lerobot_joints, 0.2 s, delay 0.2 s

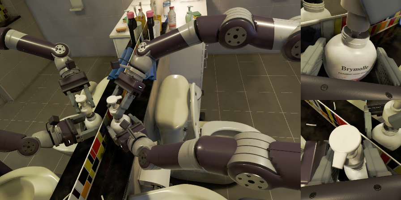R joints 6 75 -8 47 62 51 86, 742 -105 145, 48 64 -60, 80 -60 0, 43. L joints -15 87 10 31 124 37 42, 744 -105 59, 68 -70 -23, -72 -70 -1, 82. Torso joints 840. Camera 484 321 616, 21 -69 -69, -98 -17 -13
{"right_j1.pos": 5.9, "right_j2.pos": 75.5, "right_j3.pos": -7.6, "right_j4.pos": 46.6, "right_j5.pos": 61.7, "right_j6.pos": 51.3, "right_j7.pos": 86.2, "right_grip.pos": 46, "left_j1.pos": -14.6, "left_j2.pos": 86.7, "left_j3.pos": 9.8, "left_j4.pos": 31.5, "left_j5.pos": 123.9, "left_j6.pos": 37.1, "left_j7.pos": 41.8, "left_grip.pos": 87, "t1.pos": 840.2}

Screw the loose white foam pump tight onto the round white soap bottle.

{"right_j1.pos": 5.9, "right_j2.pos": 75.8, "right_j3.pos": -7.1, "right_j4.pos": 46.8, "right_j5.pos": 62.4, "right_j6.pos": 50.9, "right_j7.pos": 85.1, "right_grip.pos": 38, "left_j1.pos": -14.6, "left_j2.pos": 87.0, "left_j3.pos": 9.6, "left_j4.pos": 31.4, "left_j5.pos": 123.6, "left_j6.pos": 36.9, "left_j7.pos": 42.0, "left_grip.pos": 57, "t1.pos": 840.0}
